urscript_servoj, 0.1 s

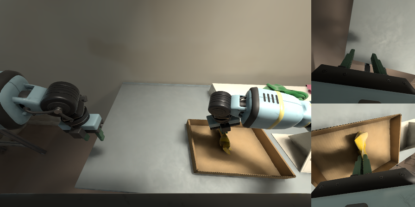R joints 105 49 -101 112 69 -102 68, 439 -327 102, -1 -47 -88, -6 -88 47, 4. L joints 132 56 -118 130 -87 75 -109, 374 242 166, 0 0 -100, 0 -100 0, 50. Torso joints 454. Base. Head 0 46. Camera 166 0 571, 70 0 -72, 0 -100 0
servoj([1.8283, 0.8632, -1.7653, 1.9570, 1.1980, -1.7849, 1.1847]) # right
rq_move(246) # right
servoj([2.3045, 0.9709, -2.0609, 2.2650, -1.5258, 1.3050, -1.9084]) # left
rq_move(140) # left
set_torso([0.454])
set_base([0.000, 0.000, 0.0000])
set_head([-0.0010, 0.7978])

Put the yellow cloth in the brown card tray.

servoj([1.8114, 0.8411, -1.7626, 1.9477, 1.1954, -1.7762, 1.2017]) # right
rq_move(255) # right
servoj([2.3042, 0.9713, -2.0611, 2.2641, -1.5257, 1.3047, -1.9097]) # left
